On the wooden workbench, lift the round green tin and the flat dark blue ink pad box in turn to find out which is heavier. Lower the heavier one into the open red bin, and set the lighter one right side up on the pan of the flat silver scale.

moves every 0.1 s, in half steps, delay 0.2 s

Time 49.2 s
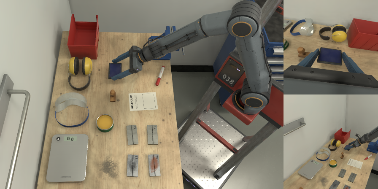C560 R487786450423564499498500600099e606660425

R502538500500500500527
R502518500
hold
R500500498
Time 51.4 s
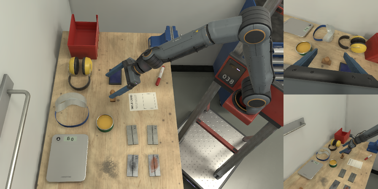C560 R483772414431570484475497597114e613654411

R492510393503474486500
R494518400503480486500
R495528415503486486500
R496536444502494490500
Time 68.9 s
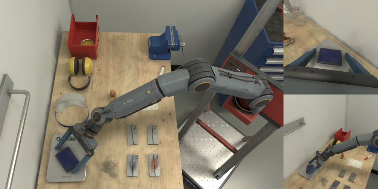C560 R439790332441564451436500577126e571693385

R504480501
R507458504
R512438511
R517430516500500500500
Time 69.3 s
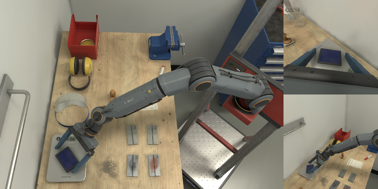C560 R439785332441564451436500577126e573690386

R526420520
R532424524500500502500
R533430526
R529440525
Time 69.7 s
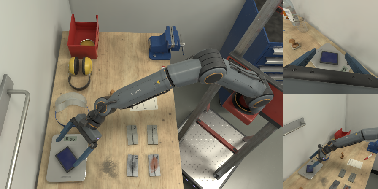C560 R444769337440564451437499577126e582679389

R524452520498500500500
R517466514
R509484506
R502496500
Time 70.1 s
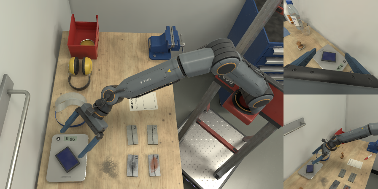C560 R450758341440563451437500578126e589671392

hold
hold
hold
hold
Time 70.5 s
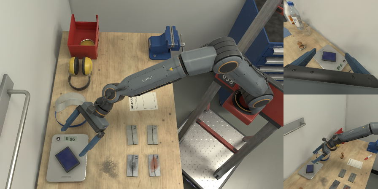C560 R450758341440563451437500577126e589671392

hold
hold
hold
hold
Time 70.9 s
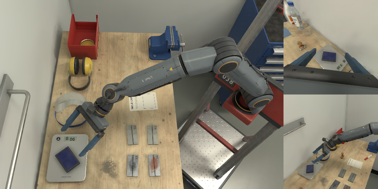C560 R450758341440563451437500577126e589671392

hold
hold
hold
hold
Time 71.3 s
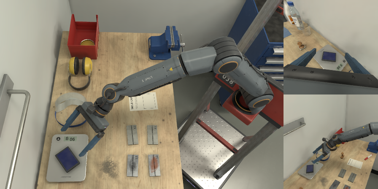C560 R450758341440563451437500577126e589671392

done
